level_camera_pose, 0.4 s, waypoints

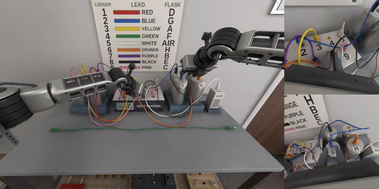R 197 169 463, -5 64 76, 100 0 7, 24. L 0 289 502, 44 64 63, 82 0 -57, 11. Base. Head -3 31. Camera 1191, 0 52 85, 100 0 0
R549542366495564576600500507024 L500572376544564563582500443011 B500500500 E500500

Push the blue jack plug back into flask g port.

R548547371495564576600499507021 L500573376543564563583500444000 E501500
